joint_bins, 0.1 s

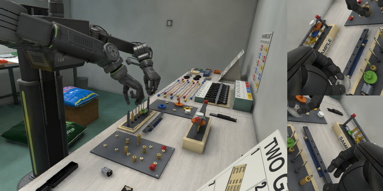R joints 103 41 -115 115 -120 46 -123, 511 -77 115, 0 0 -100, 85 53 0, 18, tips 12 24 105, 20 55 106, 5 55 105, -9 33 56, -18 33 50. L joints 67 44 -73 116 52 -69 41, 509 87 111, 0 0 -100, -87 50 0, 6, tips 12 -30 104, 20 -48 105, 5 -49 105, -9 -35 50, -18 -34 45. Torso joints 660. Base. Camera 829 -677 377, -39 86 -33, 90 43 6

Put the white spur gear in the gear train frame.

130 131 126 128 131 126 123 57 128 128 128 128 128 128 128 128 128 128 128 128 128 128 128 129 122 126 127 125 125 133 0 128 128 128 128 128 128 128 128 128 128 128 128 128 128 128 128 128 128 128
